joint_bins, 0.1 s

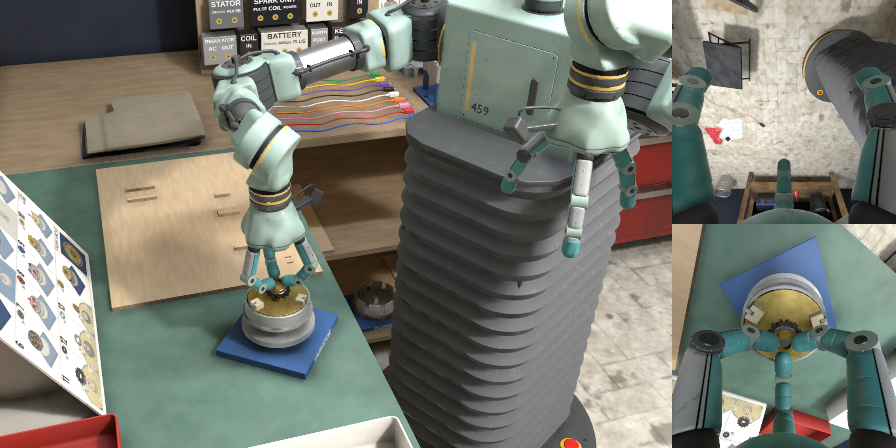R joints 81 23 -78 86 -139 122 140, 535 -100 893, -5 0 -100, 49 87 -2, 13, tips 0 -14 133, 13 9 133, -12 6 133. L joints 128 53 -99 111 -106 127 -76, 401 273 1133, 0 0 -100, 0 -100 0, 142, tips 0 82 147, 71 -41 147, -71 -41 147. Torso joints 329. Base. Camera 1159 589 1601, -62 -57 -54, -68 73 2

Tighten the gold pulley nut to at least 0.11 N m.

128 128 128 127 129 129 128 0 128 128 128 128 128 128 128 128 128 128 128 128 128 128 128 128 255 128 128 128 128 128 128 128 128 128 128 128 128 128
